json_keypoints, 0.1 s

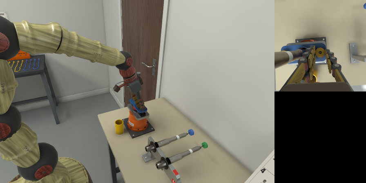R 530 62 1013, 34 -5 -94, -15 -99 -1, 27. Camera 130 -501 1506, 47 72 -51, 84 -54 2
{"arm": {"points": [489.3, 67.8, 1126.1, 533.3, 85.2, 1013.4, 526.1, 39.0, 1013.1]}}

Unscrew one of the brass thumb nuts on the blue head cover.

{"arm": {"points": [489.7, 52.3, 1125.7, 526.8, 77.4, 1012.9, 532.8, 41.9, 1012.7]}}
